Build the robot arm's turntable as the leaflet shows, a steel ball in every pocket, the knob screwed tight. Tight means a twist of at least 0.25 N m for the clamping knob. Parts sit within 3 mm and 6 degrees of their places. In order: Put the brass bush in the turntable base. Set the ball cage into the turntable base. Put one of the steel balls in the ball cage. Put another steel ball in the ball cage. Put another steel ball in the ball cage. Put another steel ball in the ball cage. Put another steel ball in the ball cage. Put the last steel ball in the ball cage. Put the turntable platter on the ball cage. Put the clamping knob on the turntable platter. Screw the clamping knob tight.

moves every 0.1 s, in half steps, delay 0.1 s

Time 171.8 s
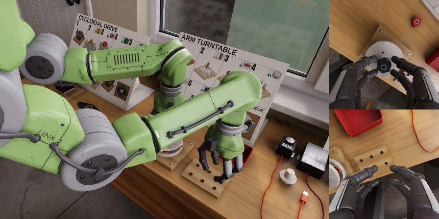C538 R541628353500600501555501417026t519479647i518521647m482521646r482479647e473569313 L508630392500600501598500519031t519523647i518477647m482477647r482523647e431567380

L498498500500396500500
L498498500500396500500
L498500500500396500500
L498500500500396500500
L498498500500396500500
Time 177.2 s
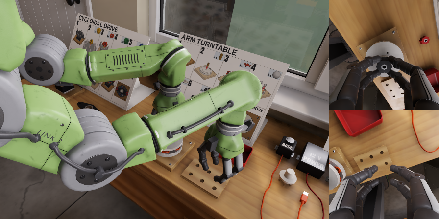C538 R541628353500600501555501417026t519479647i518521647m482521646r482479647e473569313 L508631392500600501596500527014t519515646i518485646m482486646r482515646e431567380

L498498500500604500500
L498498500500604500500
L498498500500604500500
L498498500500604500500
L498498500500604500500
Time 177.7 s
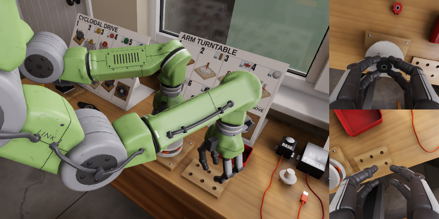C538 R541628353500600501555501417026t519479647i518521647m482521646r482479647e473569313 L508631391500600500579500439014t519515646i518485646m482486646r482515646e432565380

L498498500500602500500r500492497
L498498500498600500500
L498498500498592500500
L498498500500578498500
L498498500500558498500
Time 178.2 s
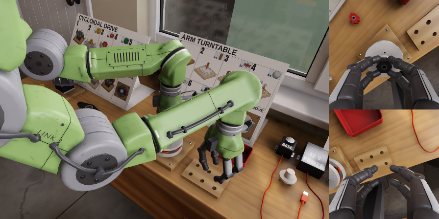C538 R541628353500600501555501417026t519479647i518521647m482521646r482479647e473569313 L508631391500600500507500400014t519515646i518485646m482485646r482515646e432564380

L498498500500538500500
L498498500500520500500
hold
hold
Lt500498499i500506498m500505498r500494498
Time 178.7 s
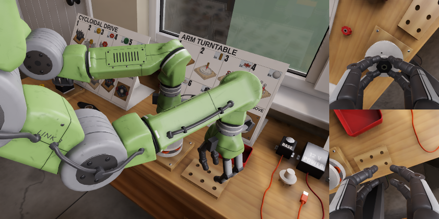C538 R541628353500600501555501417026t519479647i518521647m482521646r482479647e473569313 L508631391500600500489500401015t519516646i518485647m482485646r482516647e432563380

Lt500499500i500502500m500502500r500498500
Lt500501500i500499500m500499500r500501500
Lt500501500i500499500r500501500
Lt500502500i500498500m500498500r500502500
Lt500503500i500497500m500497500r500502500
Lt500506500i500493500m500494500r500507500
Lm500494500
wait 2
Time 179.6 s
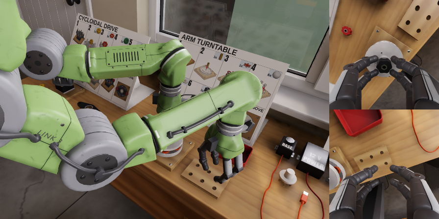C538 R541628353500600501555501417026t519479647i518521647m482521646r482479647e473569313 L508631391500600500489500401029t519522646i518477647m482478646r482523647e432563380

L496500500500498500500
L498500500500488500500
L498498500500474500500
L498498500500452500500t500501501
L498498500500434500500
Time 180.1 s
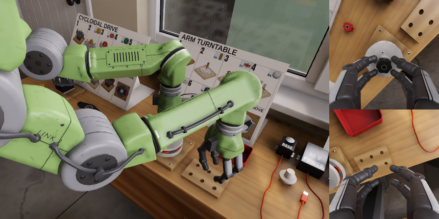C538 R541628353500600501555501417026t519479647i518521647m482521646r482479647e473569313 L508631391500600500508500400030t519523646i518477647m482477646r482524647e432564380

L498498500500418500500
L498498500500404500500
L496500500500398500500
L496500500502398500500
L498498500502396500500
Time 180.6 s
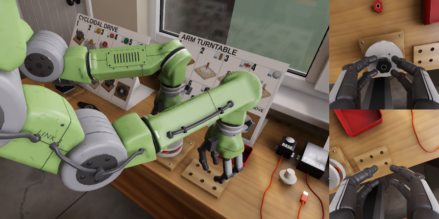C538 R541628353500600501555501417026t519479647i518521647m482521646r482479647e473569313 L508631391500600500580500440031t519524647i518477647m482477646r482524647e432565380

L498498500500396498500
L498498500500398498500
L496500500500398500500
L498498500500396500500
L498498500500396500500
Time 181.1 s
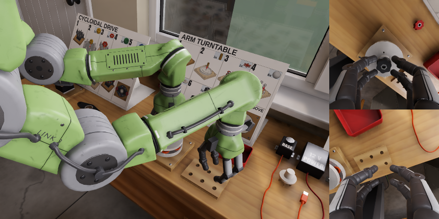C538 R541628353500600501555501417026t519479647i518521647m482521646r482479647e473569313 L508631392500600501596500528031t519524647i518477647m482477646r482524647e431567380

L498498500500396500500
L496500500500396500500
L496500500500396500500
L498498500500398500500
L498498500500398500500
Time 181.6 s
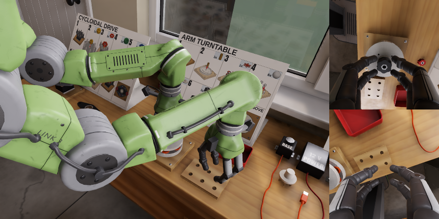C538 R541628353500600501555501417026t519479647i518521647m482521646r482479647e473569313 L507631391499600500534500594031t519524647i518477647m482477646r482524647e431568380

L498498500502396500500
L498498500500396500500
L498500500500396500500
L498498500500396500500
L496498500500398500500
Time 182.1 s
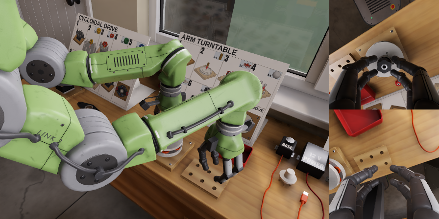C538 R541628353500600501555501417026t519479647i518521647m482521646r482479647e473569313 L508631391499600500444499583031t519524647i518477647m482477646r482524647e432569380

L496498500500398500500
L498500500500396500500
L498498500500396498500
L498498500502400498500
L496498500500410500500
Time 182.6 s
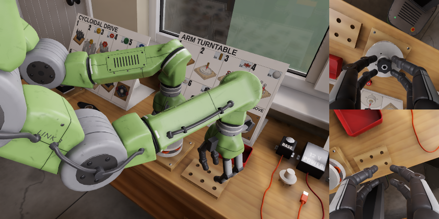C538 R541628353500600501555501417026t519479647i518521647m482521646r482479647e473569313 L508631391499600500400499505031t519524647i518477647m482477646r482524647e431570380

L498498500500424500500
L498500502500442500500
L498500500500462500500
L498498500500480500500
hold
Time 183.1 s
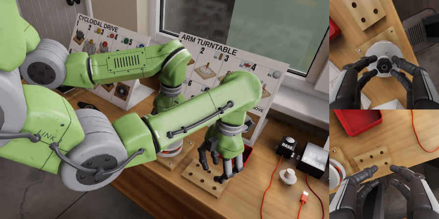C538 R541628353500600501555501417026t519479647i518521647m482521646r482479647e473569313 L508631391499600499408499460031t519524647i518477647m482477646r482524647e432570380

hold
Lt500496500i500504500m500502501r500497500
Lt500494500i500506500m500504501r500495500
Lt500494500r500495500
Lt500494500i500506500m500506500r500495500
Li500505500m500506500r500495500
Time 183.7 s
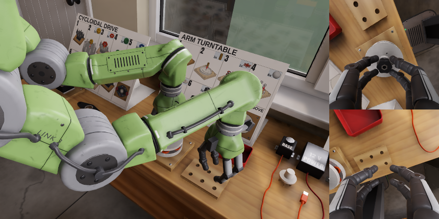C538 R541628353500600501555501417026t519479647i518521647m482521646r482479647e473569313 L508631391499600499408499460020t519518647i518482647m482480647r482519647e432570380

Lt500497499i500504499m500505499r500496499
Lt500495497i500507497m500507497r500493497
Lt500496498i500505498m500504498r500495498
Lm500504498
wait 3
Li500505498
Lt500496499m500505498r500495498
L498496502
hold
hold
L498496500500512498500t499495498i500506498m500505498r500494498
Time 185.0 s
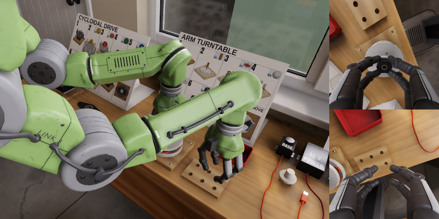C538 R541628352500600501555501417026t519479647i518521647m482521646r482479647e473569313 L508631391499600499408499460014t519515647i518486646m482485646r482516646e432570380

L498496500500528498500
L498496502500548500500
L498496502500564500500
L498496502500582500500
L498496502500596500500
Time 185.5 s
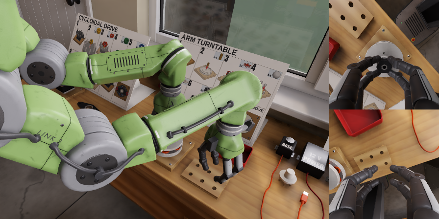C538 R541628352500600501555501417026t519479647i518521647m482521646r482479647e473569313 L508631391499600499400499506013t518515646i518485646m482485646r482516646e432570380

L498496502500602500500
L498496502500604500500
L498496502500604500500
L498496502500606500500
L498498502500606500500
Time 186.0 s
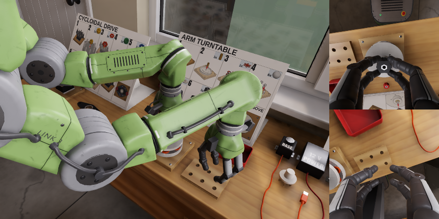C538 R541628353500600501555501417026t519479647i518521647m482521646r482479647e473569313 L507631391498600500445499584013t518514646i518485647m482485646r482516646e432569380

L498498502500604500500
L498496500500602500500
L498496500500604500500i500508497
L498498500498604500500
L498496500498604500500
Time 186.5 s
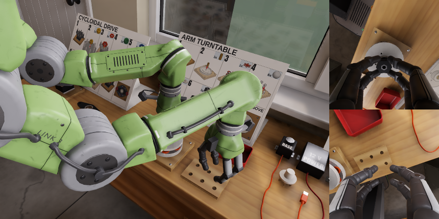C538 R541628353500600501555501417026t519479647i518521647m482521646r482479647e473569313 L507631392499600501535500594013t518514646i518485646m482485646r482516646e432568380

L498496500500604500500
L498496500500604498500
L498496500500604498500
L498496500500604500500
L498496500500602500500
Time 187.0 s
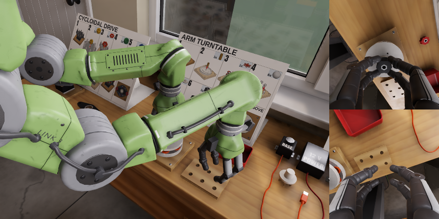C538 R541628353500600501555501417026t519479647i518521647m482521646r482479647e473569313 L508631392500600501596500527013t518514646i518485646m482485646r482516646e431567380

L498496500500602500500
L498496500500604500500
L498498500500604500500
L498498500500604500500
L498496500500604500500
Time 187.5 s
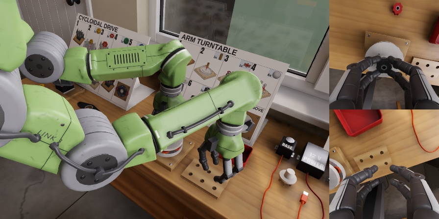C538 R541628353500600501555501417026t519479647i518521647m482521646r482479647e473569313 L508631392500600501579500439013t518514646i518485646m482485646r482516646e432565380

L498496500498604500500
L498496500498602500500
L496496500500590500500
L496496500500576498500
L496496500500558500500
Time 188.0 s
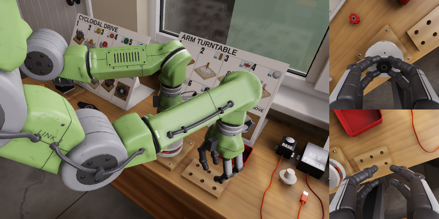C538 R541628353500600501555501417026t519479647i518521647m482521646r482479647e473569313 L508631391500600500507500400013t518514646i518485646m482485646r482516646e432564380

L496496500500540500500
L498496500500520500500t500497499i499507497m499504499r499495498
Li499506497m499503499r499496498
Li499505498r499496499
Lt500498499i499505498m499503499r499496499
Li499504498m499502499r499497499
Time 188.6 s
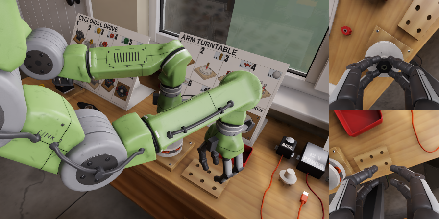C538 R541628353500600501555501417026t519479647i518521647m482521646r482479647e473569313 L508631391500600500489500401014t519515646i518485646m482485646r482516646e432563380

Lt500499500i500501500m500501500r500499500
Lt500501500i500499500m500499500r500501500
Li500499500m500499500
Lt500502500i500498500m500498500r500502500
Lt500502500i500497500m500497500r500503500
L496500500t500506500i500494500m500494500r500506500
Lt500506500i500494500
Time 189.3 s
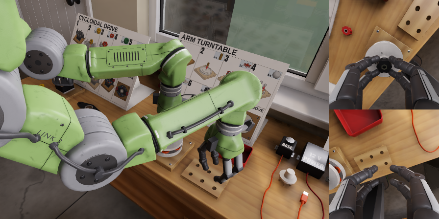C538 R541628353500600501555501417026t519479647i518521647m482521646r482479647e473569313 L508631391500600500489500401021t519518647i518481646m482481646r482520647e432563380

Lt500505500m500496500r500503500
hold
L498500502500498500500m500499500
L498498502500488500500
L498498500500474500500
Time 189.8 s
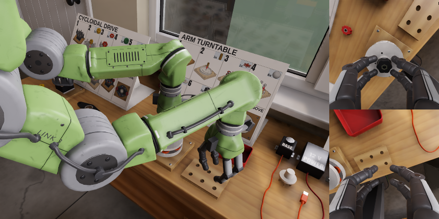C538 R541628353500600501555501417026t519479647i518521647m482521646r482479647e473569313 L508631391500600500492500400030t519523647i518477646m482477647r482523647e432563380

L498498500500454498500
L496498500500434498500r500501500
L496500500500416500500
L496500500500404500500
L498498500500398500500
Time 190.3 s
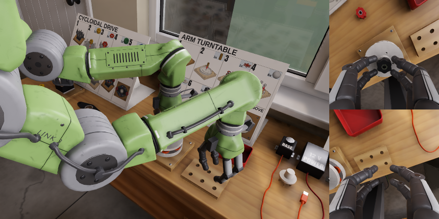C538 R541628353500600501555501417026t519479647i518521647m482521646r482479647e473569313 L508631391501600500553500415030t519523647i518477646m482477647r482524647e432564380

L496498500500396500500
L498498500500396500500
L498498500500396500500
L498498500502398500500
L498498500502396500500
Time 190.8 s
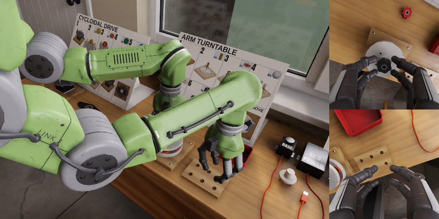C538 R541628353500600501555501417026t519479647i518521647m482521646r482479647e473569313 L508631392500600501600500492030t519523647i518477646m482477647r482524647e432566380

L498500498500396500500
L498498500500396498500
L496500500500396500500
L498498500500396500500
L498498500500396500500
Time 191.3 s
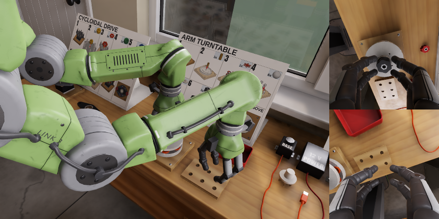C538 R541628353500600501555501417026t519479647i518521647m482521646r482479647e473569313 L508631392499600501565500576030t519523647i518477646m482477647r482524647e432567380

L498498500500396500500
L496500500500398500500
L498498500502396500500
L498498500502396500500
L498498500500396500500
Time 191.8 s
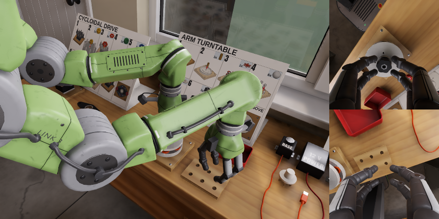C538 R541628353500600501555501417026t519479647i518521647m482521646r482479647e473569313 L508631391499600501477499597030t519523647i518477646m482477647r482524647e432568380

L496500500500396498500
L498498502500396498500
L498500500500398500500
L498498500500398500500
L496500500500396500500
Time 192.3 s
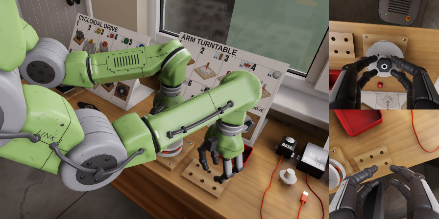C538 R541628353500600501555501417026t519479647i518521647m482521646r482479647e473569313 L508631391499600500408499539030t519523647i518477646m482477647r482524647e432569380

L498498500500398498500
L498498500500408498500
L498498500500422500500
L496498502500444500500
L496498502500462500500
